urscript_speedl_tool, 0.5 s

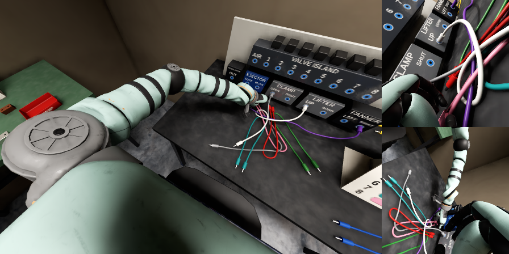R 397 249 77, 24 94 25, -72 0 70, 13, tips 14 22 90, 14 58 91, 5 36 62. L 316 529 419, 20 93 30, -95 25 -16, 8, tips 15 -25 91, 15 -54 92, 5 -36 63. Base. Head 30 56. Camera 540, -4 87 49, 100 5 0

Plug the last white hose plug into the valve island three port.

speedl(in_tool([0.000, 0.000, 0.000, 0.00, 0.00, 0.00]), a=5) # right
rq_move(214) # right
set_thumb([0.000, 0.000, 0.000]) # right
set_index([0.000, 0.000, 0.000]) # right
set_middle([0.000, 0.000, 0.000]) # right
speedl(in_tool([0.000, 0.005, 0.011, 0.00, 0.00, 0.00]), a=5) # left
rq_move(229) # left
set_thumb([0.000, 0.000, 0.000]) # left
set_index([0.000, 0.000, 0.000]) # left
set_middle([0.000, 0.000, 0.000]) # left
set_base([0.000, 0.000, 0.000])
set_head([0.00, 0.00])
